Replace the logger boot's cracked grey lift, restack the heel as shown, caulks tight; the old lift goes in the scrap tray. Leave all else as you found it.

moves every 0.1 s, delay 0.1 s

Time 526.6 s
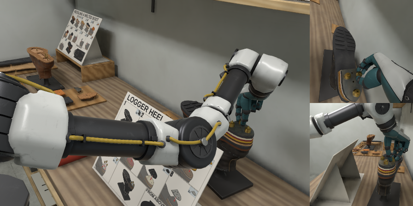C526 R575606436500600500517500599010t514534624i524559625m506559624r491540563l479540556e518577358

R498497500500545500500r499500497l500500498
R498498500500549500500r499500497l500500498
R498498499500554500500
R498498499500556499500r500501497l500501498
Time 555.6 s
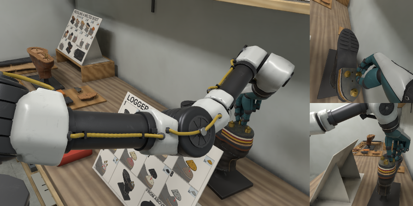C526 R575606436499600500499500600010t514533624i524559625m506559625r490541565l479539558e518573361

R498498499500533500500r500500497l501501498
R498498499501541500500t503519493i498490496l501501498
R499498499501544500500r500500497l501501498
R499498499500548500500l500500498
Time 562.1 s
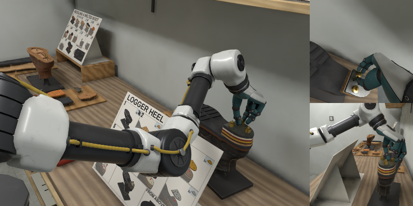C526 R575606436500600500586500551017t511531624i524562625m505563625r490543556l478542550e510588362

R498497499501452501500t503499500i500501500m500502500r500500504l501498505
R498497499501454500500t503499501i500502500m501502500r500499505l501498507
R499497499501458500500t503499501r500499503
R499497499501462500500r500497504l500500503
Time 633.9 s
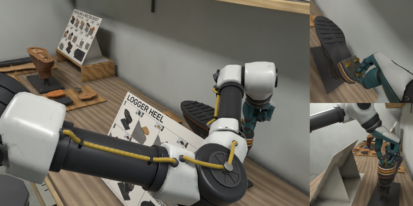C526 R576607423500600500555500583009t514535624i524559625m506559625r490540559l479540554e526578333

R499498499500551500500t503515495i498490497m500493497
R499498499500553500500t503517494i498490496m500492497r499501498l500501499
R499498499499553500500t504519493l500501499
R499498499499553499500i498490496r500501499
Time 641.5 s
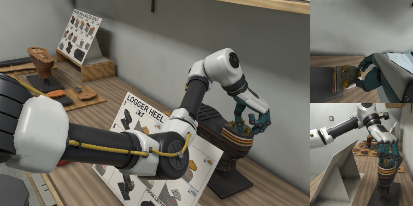C526 R576606423500600500600500493027t515526624i524568625m506568625r490540565l479539559e508589364

R499483498
R498484499500497500500
R497490500500491500500
R496496502500480500500
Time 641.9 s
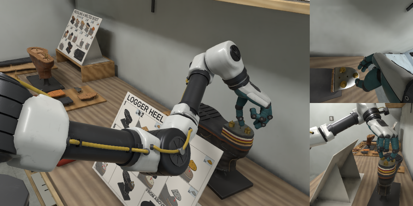C526 R576601423500600500600500494027t515526624i524568625m506568625r490540566l479539559e508587364

R494498503500468500500
R492497504500458500500
R491496504501453501500
R490496505501450501500
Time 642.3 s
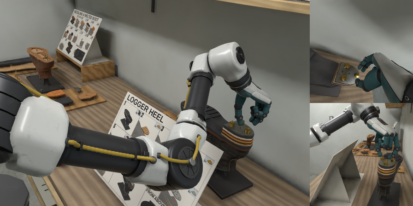C526 R574600424501600499594500534027t515526624i524568625m506568625r490540566l479539559e515588353

R490496505501449501500
R490496506501450501500
R491497506501453501500
R491497506501454500500
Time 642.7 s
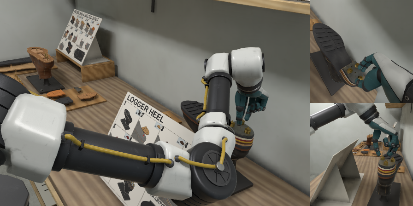C526 R571600426500600499550501587027t515526624i524568625m506568625r490540566l479539559e524580339

R492497506501454500500
R492498505500455500500
R492500505500460501500
R492502504500464500500
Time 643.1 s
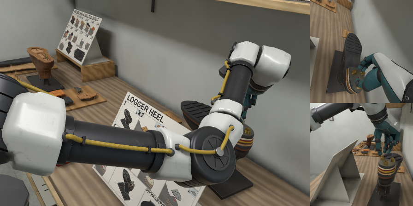C526 R568600429500600499488501599027t515526624i524568625m506568625r490540566l479539559e523575348

R493506502500474500500
R494512500500486500500
R497514498500495499500
R499510497500499499500
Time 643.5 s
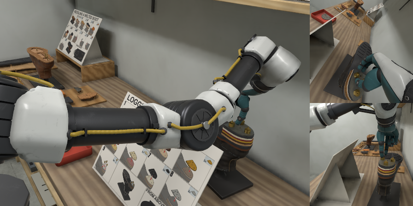C526 R566603431499600500453500588027t515526624i524568625m506568625r490540566l479539559e519569362

R498504497
hold
hold
R498498499m500499500
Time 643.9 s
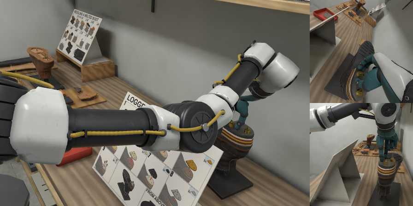C526 R566606430500600499452501587027t515526624i524568625m506568625r490540566l479539559e519570362

R498498499500501500500t500511500i500489500m500489500
R497498499501502500500t501503500i500499500m500499500
R497498499501503500500t500503500i500497500m500497500
R498498498500503500500t500503500i500495500m500495500
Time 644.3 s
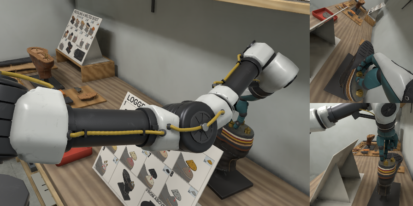C526 R566606431500600500453500588015t515531624i524562625m507562625r490540566l479539559e519571361

R498498499500504500500t500503500i500495500m500495500
R498498499500508499500t500504500i500494500m500495500
R499498498500519499500i499499499m500499499
R499498498500530500500t501508498i499497499m500497499r500500498l500501499
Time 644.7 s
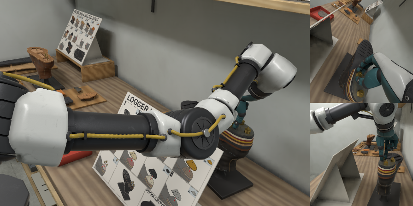C526 R566606431500600500459500591013t515532625i524559626m507560626r490540566l479539559e520573358

R498498498500538500500t501512496i498495498m499495497r500500497l501500497
R498498499501541500500t502512496i499494498m499494497
R498498499501543500500t502510497r500500497l501500497
R498498500501545500500t502510497i499493498r500500497
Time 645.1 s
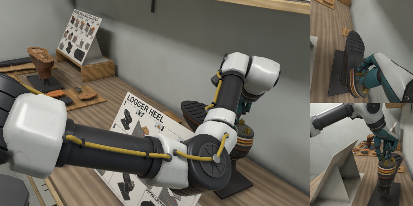C526 R566606430501600499507501600010t515534624i524560625m506559625r490540563l479539557e523580343

R498498500500547500500l500500498
R498498500500551500500r500500497l500500498
R499498499500556500500l500500498
R499498499500558500500
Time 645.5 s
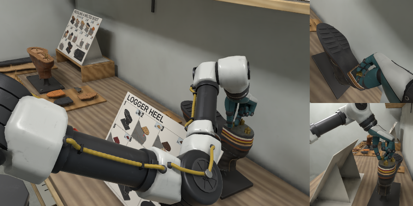C526 R566606430500600500566500575010t515534624i524559625m506559625r490540560l479539554e518588344

R499498499500560500500t501511496r500501498l500501498
R499498499499558500500
R499498499499556500500
R499497499499551500500i499495498m500497499r499501499l500501499
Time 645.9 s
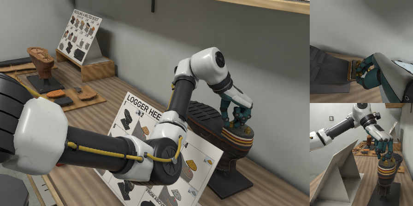C526 R566606431500600501600500503010t515533624i524558625m506558624r491540558l479540552e503592366

R499497498499545500500
R498497498499532500500
R498497498499516500500t503513496r500501499l500501500
hold
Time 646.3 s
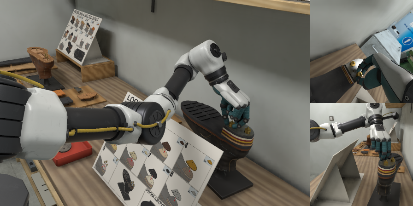C526 R566606431500600500583500445010t514533624i524557625m506558625r490541557l478541551e496579383

R498497498500501500500
hold
hold
R499497498500486500500t502509497i499497498m500498499r500501500
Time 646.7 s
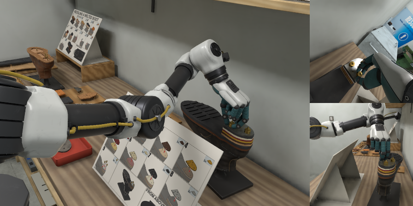C526 R566606431500600500581500441010t514533624i524558625m506558625r490542556l478542551e496578384

R499497498500472500500t501503500i500499500m500499500
R499498498500461500500t500499500i500501500m500501500r500499500
R499498498500454500500t499497500i500503500m500504500r500499500
R499498499500449500500t499497500
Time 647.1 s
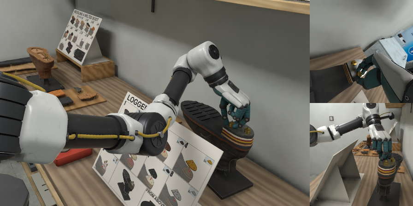C526 R566606430500600500595500469012t515532624i525559625m506558625r490542556l478542551e498587376

R499498499500447500500i500502500
R498498500500446501500t499499500
R497498500500447501500t500501500i500502500m500502500r500499502l500500502
R497498500501447501500t501500500i500503500m500503500r500499506l501498505
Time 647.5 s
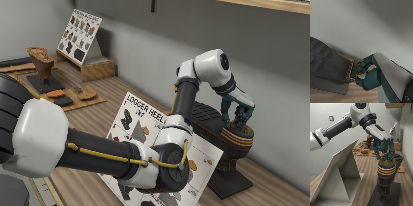C526 R566606430501600499592500540018t514529624i524562625m506562625r490542556l478542551e509593356

R497498500501447501500t501500500l500499503
R498497500501449501500m501502501l501498505
R498498500501452501500i499500500r500500502
R498497501501454501500r500500502
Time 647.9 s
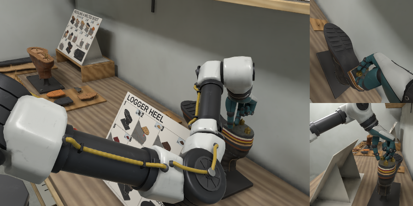C526 R566607430501600499542501591020t515529624i524565625m506564625r490540562l478540556e521584341

R499498500501456501500r500500502l500500502
R499498500501459501500r500500502
R498498500500463500500r500500502l500500501
R497497500500468500500
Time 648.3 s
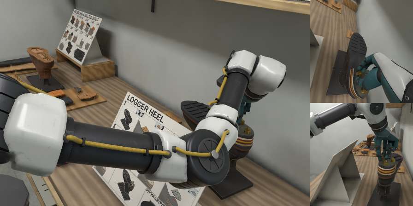C526 R566606430500600499482501598020t515529624i523564625m507565625r490540565l479539559e522578350

R496498499500479500500
R496498498500490500500
R498498497
hold
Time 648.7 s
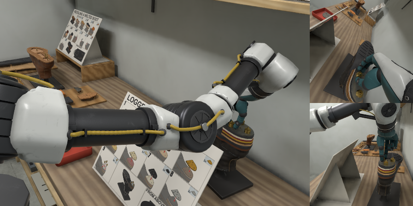C526 R566606431500600500452500588020t515529624i523564625m507565625r490540566l479539559e519570362

hold
R497498499501502500500t500504500i500497500m500495500
R497497499
R498497498500503499500t500504500i500496500m500495500
